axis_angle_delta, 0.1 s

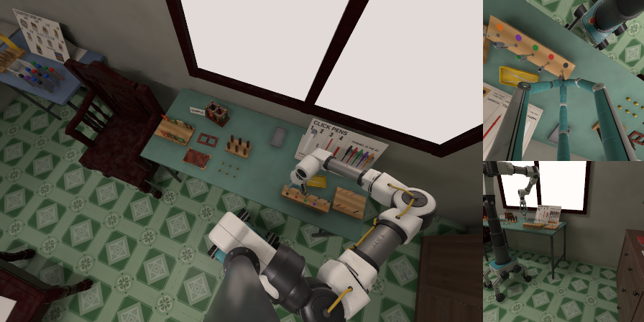R 413 0 932, 1 0 -100, -29 96 0, 0, tips 0 -8 199, 5 2 200, -5 2 200. Base. Head 39 69. Camera 19 30 2039, 28 23 -93, 63 -78 0

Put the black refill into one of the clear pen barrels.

position: 0.1 0.1 -2.1; rotation: 0.54 0.82 -0.21 0.1; gripper: 0.0; thumb: 0.0 0.2 0.0; index: -0.2 0.0 0.0; middle: 0.1 0.0 -0.1
base: 0.0 0.0 0.0
